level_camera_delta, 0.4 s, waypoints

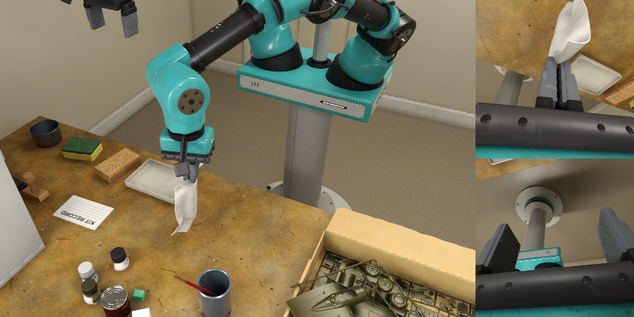R -293 352 936, 0 100 0, -87 0 49, 94. L -102 549 639, 1 100 0, -99 1 17, 2. Camera 729, -1 63 78, 100 1 0

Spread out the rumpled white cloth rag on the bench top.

R500500500 L498502569501528500499
